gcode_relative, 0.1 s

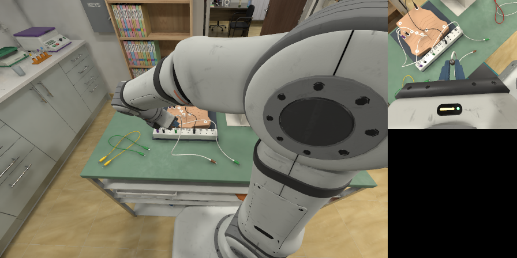R 406 225 277, 43 -38 -82, -66 -75 0, 11. Base. Head 0 48. Camera 2 150 690, 67 0 -74, 0 -100 0

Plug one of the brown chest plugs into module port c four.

G91 G1 X7.6 Y7.5 Z-11.7 A0.1 B0.0 C2.2 S0.3
